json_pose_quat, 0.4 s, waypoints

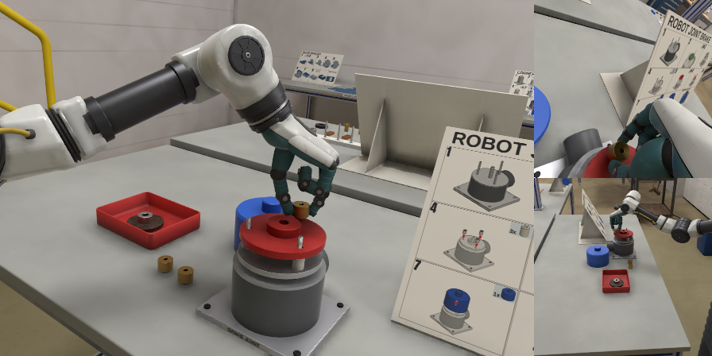R 565 -623 152, 0 1 -100, 71 -70 0, 9, tips 14 30 124, 15 65 125, 7 44 65, -10 41 58, -21 41 53. Base. Camera 80 -902 387, 77 54 -33, 60 -80 8
{"arm": {"position": [0.565, -0.623, 0.152], "rotation": [0.003, -0.923, -0.385, -0.002], "gripper": 0.009, "thumb": [0.014, 0.030, 0.124], "index": [0.015, 0.065, 0.125], "middle": [0.007, 0.044, 0.065], "ring": [-0.010, 0.041, 0.058], "little": [-0.021, 0.041, 0.053]}, "base": [0.000, 0.000, 0.000]}

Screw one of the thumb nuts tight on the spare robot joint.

{"arm": {"rotation": [0.002, -0.998, -0.061, 0.001], "gripper": 0.000, "thumb": [0.016, 0.041, 0.121], "index": [0.017, 0.051, 0.121], "middle": [0.007, 0.045, 0.063], "ring": [-0.010, 0.042, 0.057], "little": [-0.021, 0.041, 0.051]}}
